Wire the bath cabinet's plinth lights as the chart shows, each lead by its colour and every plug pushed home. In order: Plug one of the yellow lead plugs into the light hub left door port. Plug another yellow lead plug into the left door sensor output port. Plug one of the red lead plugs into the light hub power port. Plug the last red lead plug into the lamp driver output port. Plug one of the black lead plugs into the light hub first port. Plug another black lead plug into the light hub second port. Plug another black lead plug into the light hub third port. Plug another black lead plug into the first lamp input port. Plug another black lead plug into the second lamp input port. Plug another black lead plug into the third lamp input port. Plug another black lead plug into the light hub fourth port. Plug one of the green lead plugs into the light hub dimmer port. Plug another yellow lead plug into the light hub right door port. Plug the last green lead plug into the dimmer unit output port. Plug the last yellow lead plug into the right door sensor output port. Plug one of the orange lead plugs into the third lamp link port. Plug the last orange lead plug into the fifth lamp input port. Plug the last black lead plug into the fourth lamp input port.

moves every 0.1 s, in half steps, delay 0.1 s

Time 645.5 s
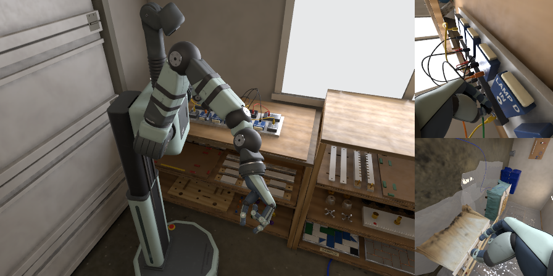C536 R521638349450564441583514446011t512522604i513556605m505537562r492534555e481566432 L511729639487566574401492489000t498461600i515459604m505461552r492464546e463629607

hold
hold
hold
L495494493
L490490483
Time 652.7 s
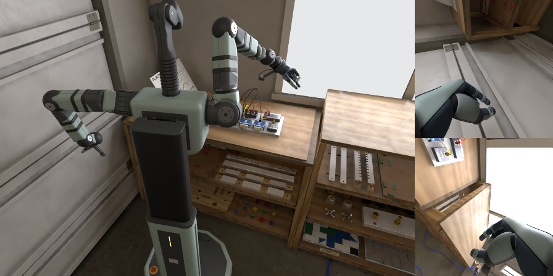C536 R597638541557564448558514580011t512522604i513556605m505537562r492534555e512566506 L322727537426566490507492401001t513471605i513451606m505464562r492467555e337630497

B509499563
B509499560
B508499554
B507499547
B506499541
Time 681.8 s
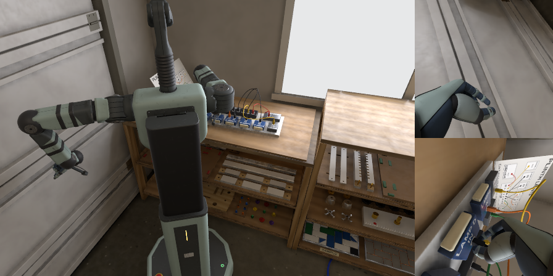C536 R511732639553567552432498573006t512527604i513554606m505538553r492536547e490634572 L308727490434566464542492409001t513471605i513451606m505464562r492467555e336630458

Rm500499507r500498506
R500498500i500501500
Rm500501503r500500504
R500498498i500498501m500500502
R495494495i500498500m500500503
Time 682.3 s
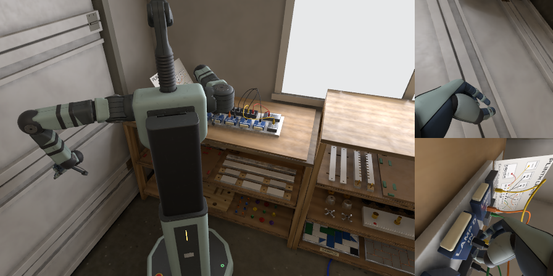C536 R511732639553567552432498573012t512523604i512558605m505537559r492534554e490634572 L308727490434566464542492409001t513471605i513451606m505464562r492467555e336630458

R491486491t500500501
R486478486
R484476482
R485480476
R488484469
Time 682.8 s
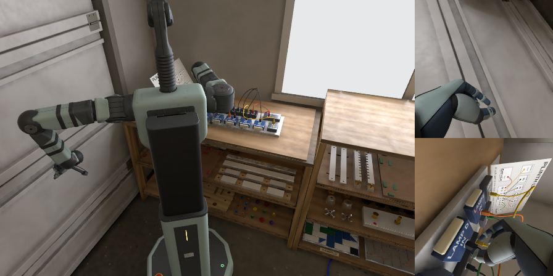C536 R508727636553567552431498573011t512523605i512556605m505537562r492534555e487630571 L308727490434566464542492409001t513471605i513451606m505464562r492467555e336630458

R491490463e504478499
R491494459e517480504
R490496457
R490496457
R489492459500502500500
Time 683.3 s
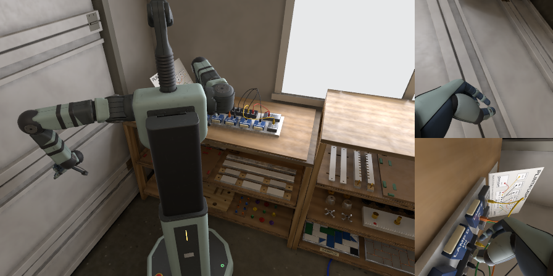C536 R504726625553567552431498573011t512523605i512556605m505537562r492534555e488624570 L308727490434566464542492409001t513471605i513451606m505464562r492467555e336630458

R491488463500506500500
R497486462500510500500
R503484461500512500500
R507482463500512500500
R510482466500512500500
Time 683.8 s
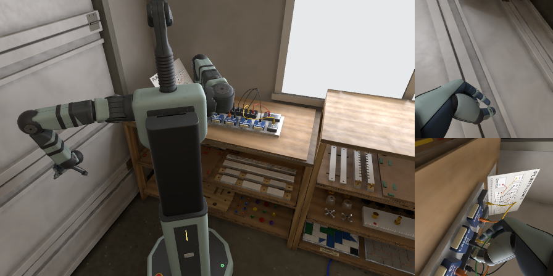C536 R503722615557567548437498578011t512523605i512556605m505537562r492534555e488621570 L308727490434566464542492409001t513471605i513451606m505464562r492467555e336630458

R509486473500510500500
R505490479502508500500e508502503
R504494487
R503498494
hold
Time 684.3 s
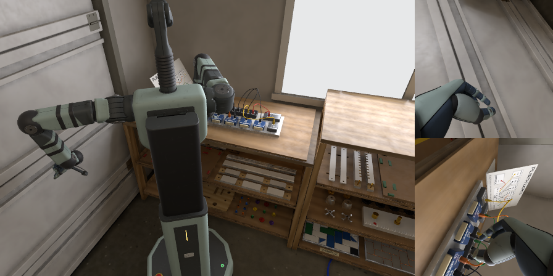C536 R504719610560567545442497582011t512523605i512556605m505537562r492534555e491620571 L308727490434566464542492409001t513471605i513451606m505464562r492467555e336630458

hold
Re519500506
Re556504515
Re581510518
Re589516515
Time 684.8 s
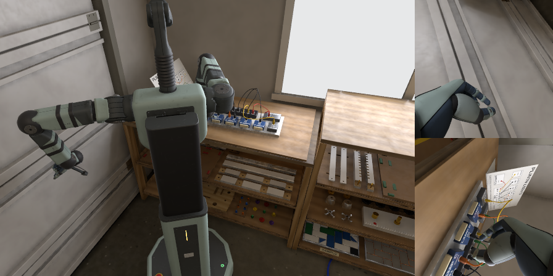C536 R504719610560567545442497582011t512523605i512556605m505537562r492534555e496620572 L308727490434566464542492409001t513471605i513451606m505464562r492467555e336630458

Re590524511
R502500498500500500500e585528505
Re580532498
Re578534494
R502498498e573534489
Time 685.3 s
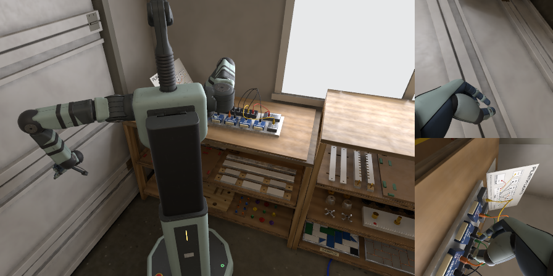C536 R504719610560567544442498582011t512523605i512556605m505537562r492534555e519627574 L308727490434566464542492409001t513471605i513451606m505464562r492467555e336630459

Re567534485
Re560534484
Re556532481
Re552530479
Re546528478
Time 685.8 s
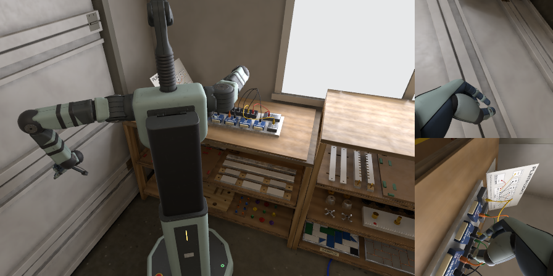C536 R504719610560567544443498582011t512523605i512556605m505537562r492534555e537636570 L308727490434566464542492409001t513471605i513451606m505464562r492467555e336630459

Re540526479
Re536524479
Re532520480
Re530518480
Re526516483
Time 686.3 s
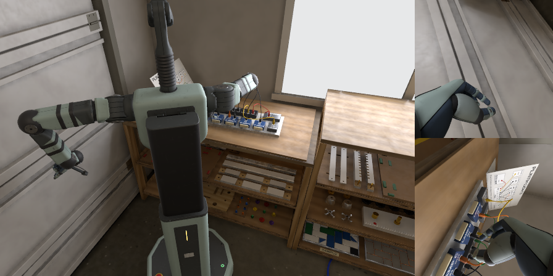C536 R504719610560567544443498582011t512523605i512556605m505537562r492534555e548644564 L308727490434566464542492409001t513471605i513451606m505464562r492467555e336630458

Re522516483
Re518514486
Re516514486
Re514516486
Re512516486
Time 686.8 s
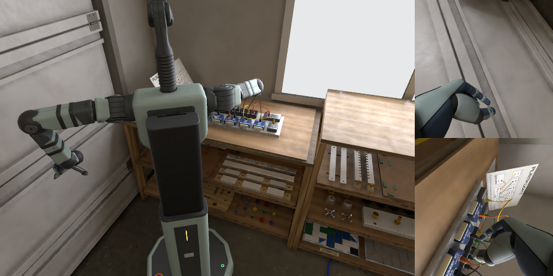C536 R504719610560567544442498582011t512523605i512556605m505537562r492534555e554649559 L308727490434566464542492409001t513471605i513451606m505464562r492467555e336630458

R502498498t500498499i500501500e511514489 Lt500501500i500499500
R504498487t500495499i500505500 Lt499505500i499495500
R507496475500502500500t500491500i500508500 Lt499508500i499492500
R511494460500506500500t500489500i500511500 Lt500511500i499489500
R518494449500506500500t500488500i500511500 Lt500512500i500489500
